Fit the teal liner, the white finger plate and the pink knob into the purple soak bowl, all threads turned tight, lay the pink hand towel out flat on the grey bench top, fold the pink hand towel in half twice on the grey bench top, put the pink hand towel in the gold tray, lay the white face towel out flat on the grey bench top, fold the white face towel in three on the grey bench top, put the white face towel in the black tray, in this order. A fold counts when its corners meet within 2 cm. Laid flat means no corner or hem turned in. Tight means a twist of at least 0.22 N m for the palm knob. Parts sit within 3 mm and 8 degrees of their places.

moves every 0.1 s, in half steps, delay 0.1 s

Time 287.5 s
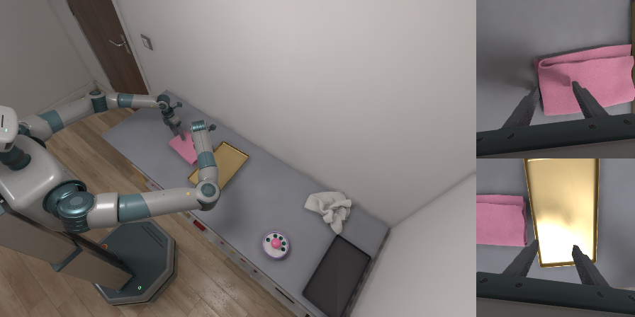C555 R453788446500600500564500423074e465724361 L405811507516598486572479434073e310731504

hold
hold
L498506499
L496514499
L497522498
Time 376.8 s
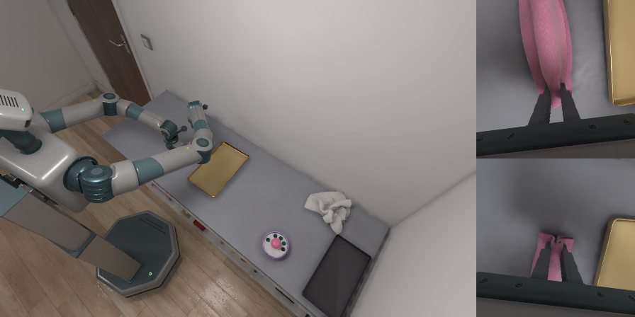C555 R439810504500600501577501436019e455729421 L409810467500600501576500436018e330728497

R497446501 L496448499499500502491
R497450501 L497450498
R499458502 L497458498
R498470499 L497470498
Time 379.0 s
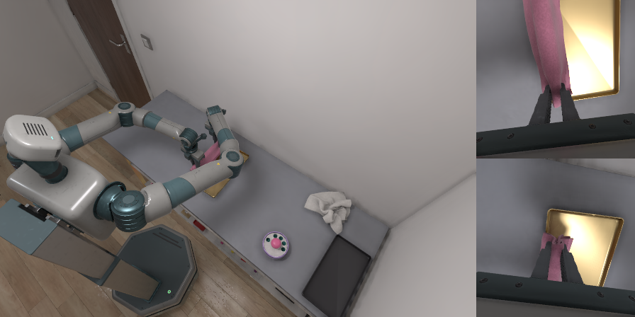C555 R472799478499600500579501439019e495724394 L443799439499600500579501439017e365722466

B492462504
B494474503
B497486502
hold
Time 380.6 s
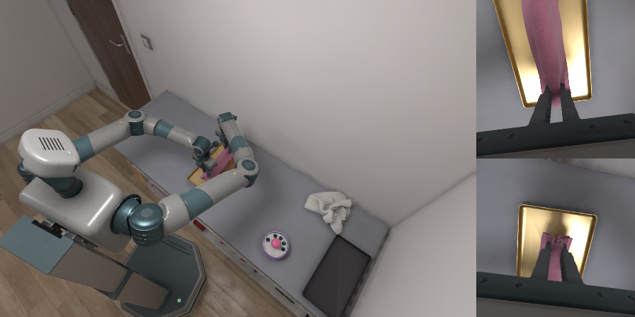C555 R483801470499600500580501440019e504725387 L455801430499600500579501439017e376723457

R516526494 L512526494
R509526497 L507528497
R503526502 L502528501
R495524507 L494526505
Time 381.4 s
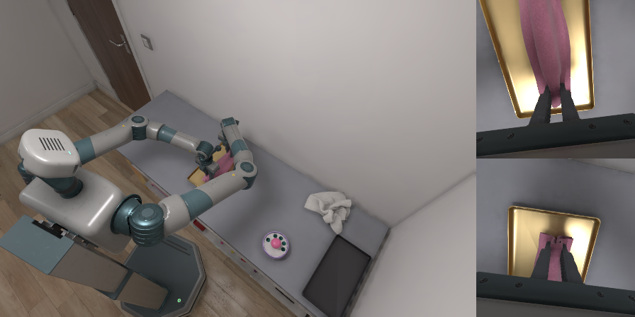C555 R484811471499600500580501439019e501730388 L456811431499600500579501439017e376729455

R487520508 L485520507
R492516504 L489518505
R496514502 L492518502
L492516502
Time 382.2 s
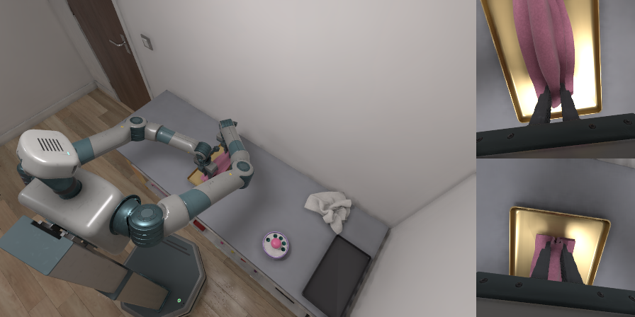C555 R483815472499600500580501440020e499732390 L455814433500600500579500439017e374730455

R498504499501500498503 L493508500499500502503
hold
hold
R498504499500500500506 L496502499502500501507
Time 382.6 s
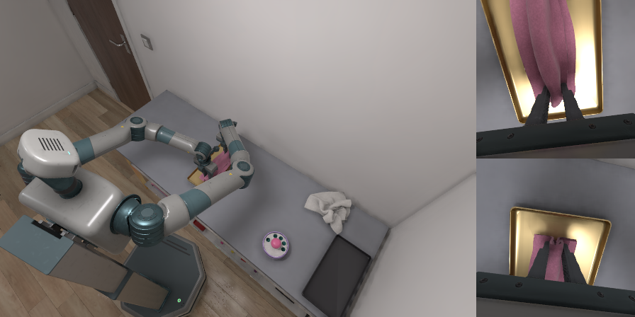C555 R482815472500600501580501440026e499732390 L454814433500600500580500439025e374730455

hold
hold
hold
hold
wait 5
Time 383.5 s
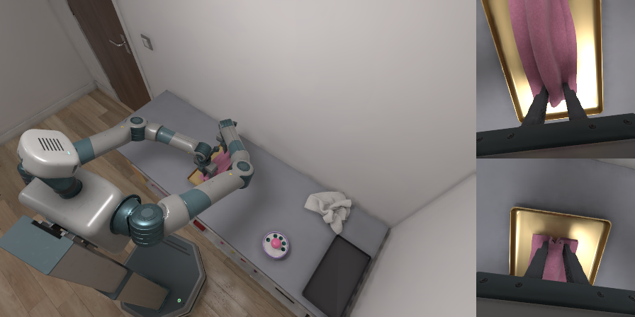C555 R482815472500600500580501440032e499732390 L454814433500600501580501439032e374730455

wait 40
R499504497500500500510 L497502498499500502510
L496504499
hold
hold
hold
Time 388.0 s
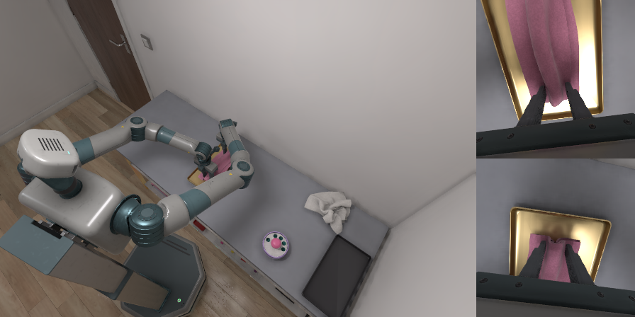C555 R483815472499600501580501440042e499732390 L454814433499600500580501440042e374730455

hold
L494504498500500500500
hold
hold
L496504499
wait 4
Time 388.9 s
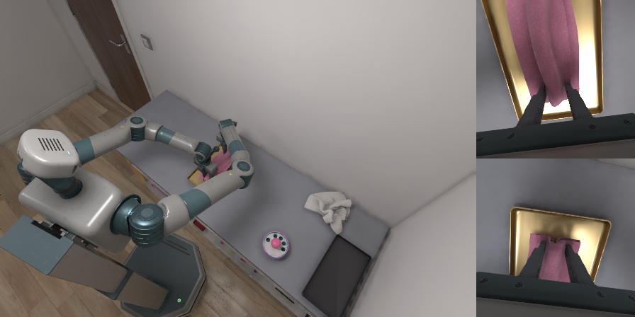C555 R483815472499600500580501440042e499732390 L454815433499600501580501440042e374730455

hold
hold
hold
hold
hold
hold
hold
hold
hold
hold
hold
hold
hold
hold
hold
hold
hold
hold
hold
hold
hold
hold
hold
hold
hold
hold
hold
hold
hold
hold
hold
hold
hold
hold
hold
hold
R499504497500500500510 L496504499500500500510
hold
hold
hold
hold
hold
L496504499
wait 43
R498504499500500500510 L496504499499500502510
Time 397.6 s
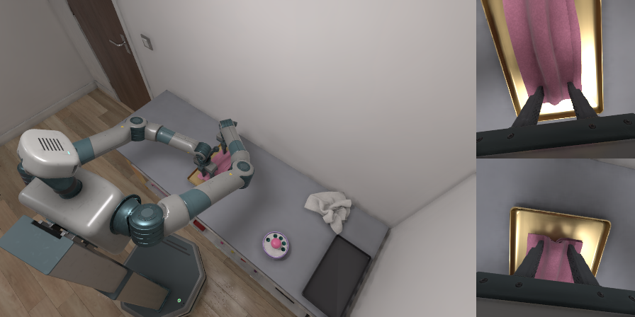C555 R483815472499600501580501440052e499732390 L454815433500600501580501440052e374730455

hold
hold
hold
hold
hold
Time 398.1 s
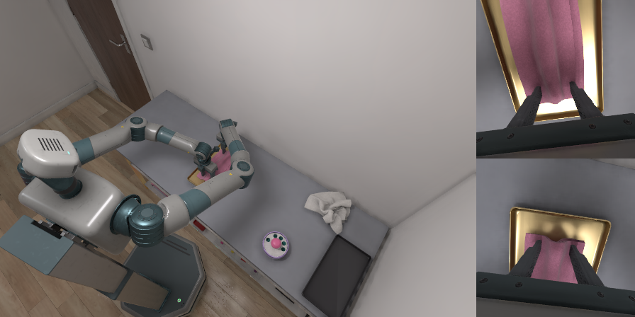C555 R483815472499600500580501440062e499732390 L454815433499600500580501440062e374730455

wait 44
R498504496500500500510 L496504499500500500510
hold
hold
hold
R498504496498500499511 L496504499500500500510
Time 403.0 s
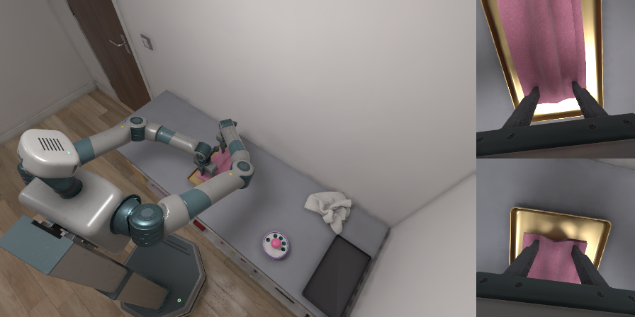C555 R483815472499600501580501440072e499732390 L454815433500600500580500440072e374731455

hold
R499504497500500500510 L496504499500500500511
hold
R499504497500500500510 L496504499500500500509
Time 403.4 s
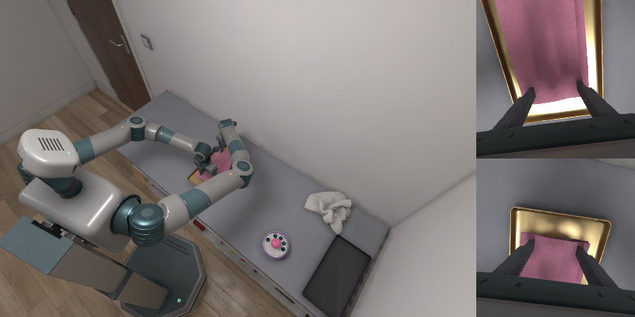C555 R483815472500600500580501440092e499732390 L454815433500600500580500439091e374731455

hold
hold
hold
hold
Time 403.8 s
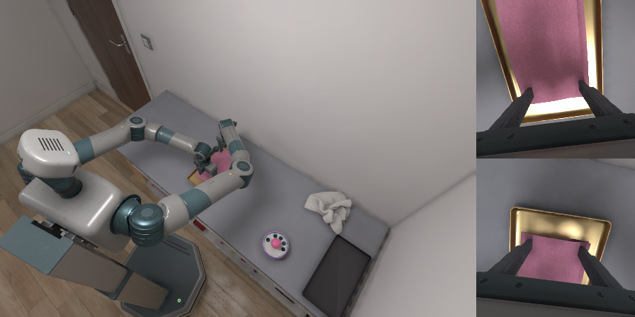C555 R483815472500600500580500440101e499732390 L454815433500600500580500439100e374731455

R498492496 L497494501
R499480497 L499482502
R502466497 L500466500
R507454497 L502452497
R513446499 L507444493
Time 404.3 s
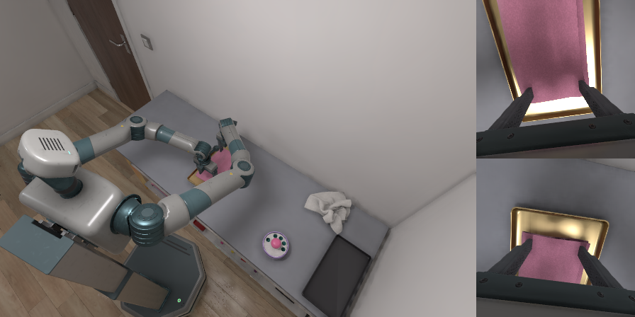C555 R483812472500600500580500440102e501729389 L454811433500600500580500439100e374728456

R520446499 L511442491
R526448501 L515446489
R529450501 L518448488
R524460500 L514458490
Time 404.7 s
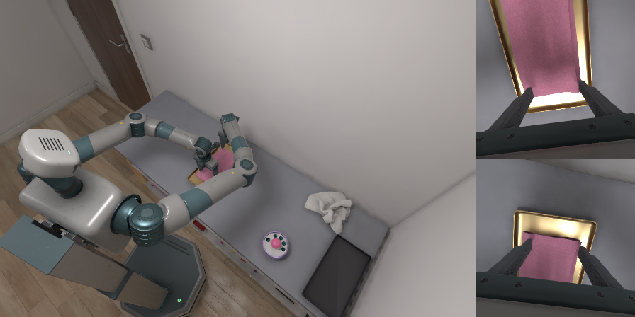C555 R487803472500600500580500440102e503725389 L457802432500600500580500439100e377723456

R517470500 L507468493
R509484501 L502482497
R502492501 L499490497
hold
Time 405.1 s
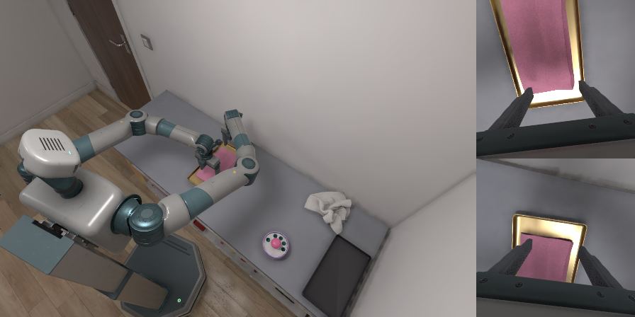C555 R491798473499600500580501440102e504723389 L459797431500600500580500439100e378721456

hold
hold
R495502497500500500503 L482490512500492500495
R492506497500500500495 L465480527500486500486
R490510498 L442470545500476500500
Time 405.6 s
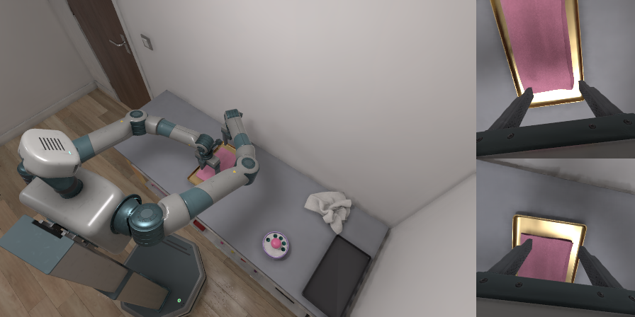C555 R490798473499600500580501440105e504723389 L458796431500600500581500441086e376720458

R487512498500500500493 L429462558500470500491
R485514497 L420458566500466500500
R485516494501500498497 L419456571500464500492
R486516495 L421458569499464502500
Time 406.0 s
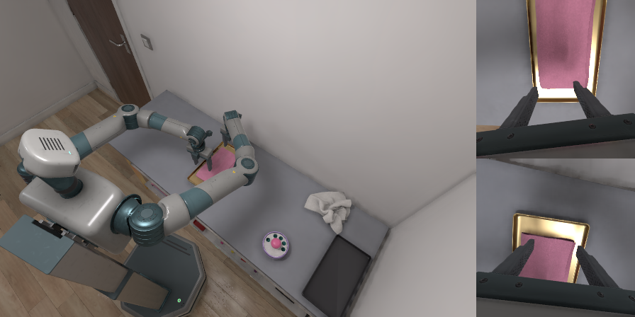C555 R488801473499600500580501440090e503724389 L446790442500600500590500457069e362717467

R485514497500500500497 L423460569499464502497
R484514499 L427472559501464503500
R484516499500500500497 L432482553502462501496
R485518497 L438490544502462501500
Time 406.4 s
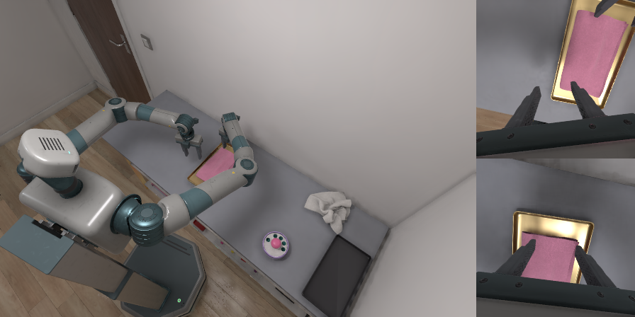C555 R486804472499600500580500440084e502726389 L433784453500600500597500478062e349714473

R485516497500500500496 L440492544500460500497
R485514497 L442494542500460500500
R485514497 L440496544500460500497
R487516498 L442494542500462500500
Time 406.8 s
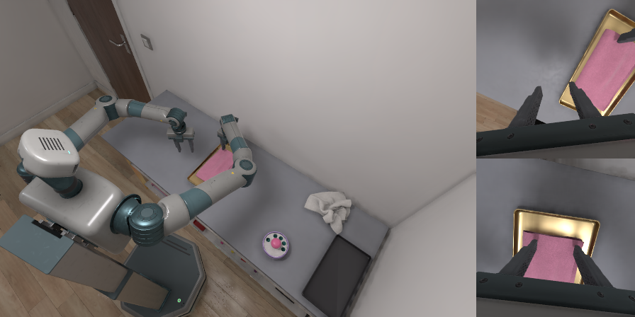C555 R484807472499600500580500440080e501728389 L423783461500600500600500502056e338714476

R488516499 L443494543500462500496
R491518499 L442494542500462500500
R494518498 L442496542499460502497
R496520499 L440494544501460503500
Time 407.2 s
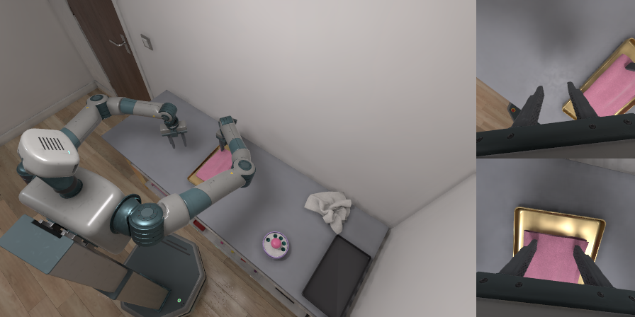C555 R482811472499600500580500440080e500730389 L413782469500600500597500525049e327714477

R496518499 L442492545502462501500
R497518498 L447494541502464501500
R497514498 L453496536500468500496
R498512499 L462498527500474500500
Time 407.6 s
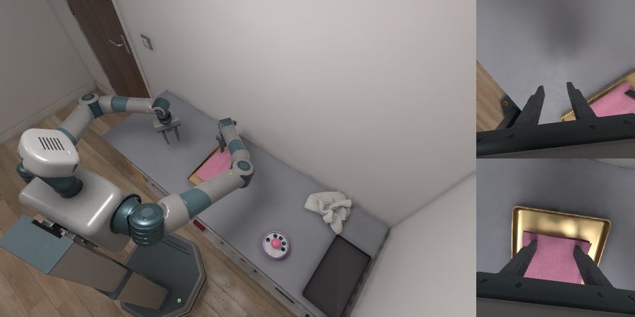C555 R482814472499600500580500440080e499731390 L403781477499600500588500547045e318714478

R498510499 L471498521500480500500
R499510497
L492498504
hold
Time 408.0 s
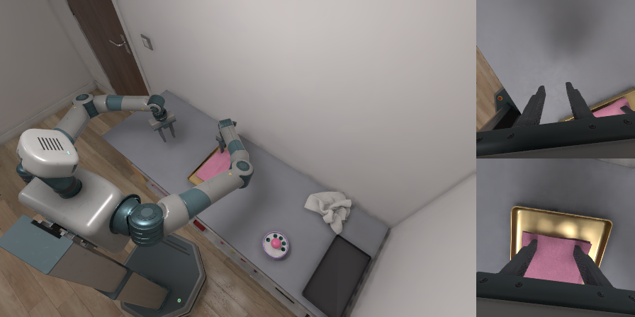C555 R482815472500600500580500440080e499732390 L399781481499600500583500556045e314714478

hold
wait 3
L503500499
hold
hold
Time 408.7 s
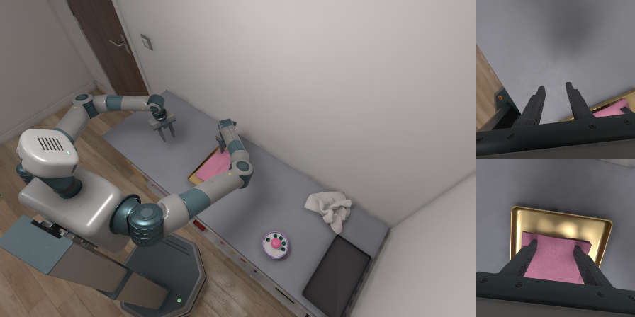C555 R482815472500600500580500440080e499732390 L399781481499600500583501556045e314714478

L501498498
hold
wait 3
R499506497500500500507
hold
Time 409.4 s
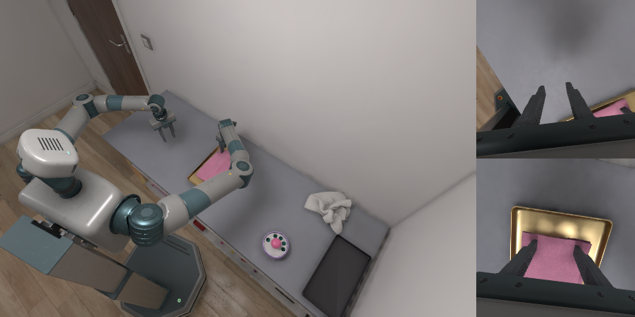C555 R482815472500600500580500440086e499732390 L399781481499600500583501556045e314714478

hold
R499506497
R499506497502500501508
hold
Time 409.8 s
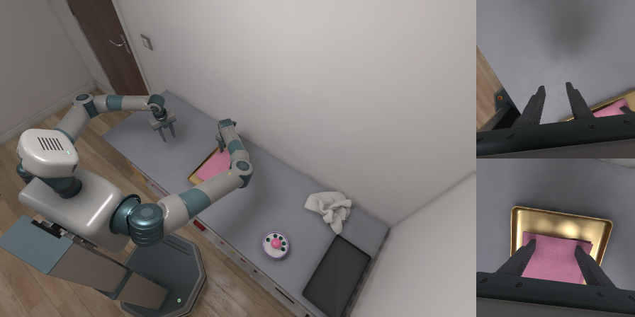C555 R482815473500600500580500440094e499732390 L399781481499600500583501556045e314714478

R501506496
R501506496500500500500
R501506496500500500507
hold
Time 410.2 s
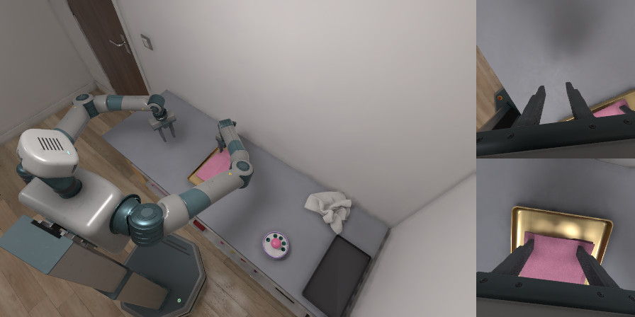C555 R482815473500600500580500440100e499732390 L399781481499600500583501556045e314714478

hold
hold
R501506496502500501508
hold
hold
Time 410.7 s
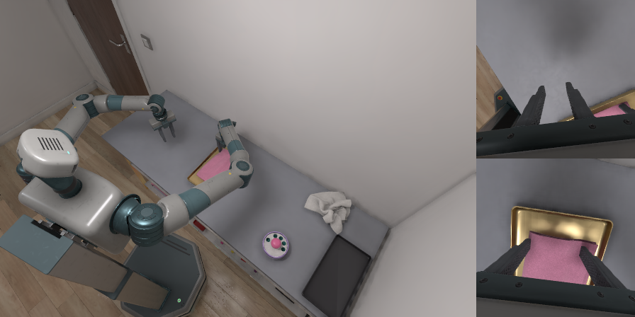C555 R482815472500600500580500440108e499732390 L399781481499600500583501556045e314714478

hold
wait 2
R502490494499500502500
R506476492498500503500
R514464487495500507500
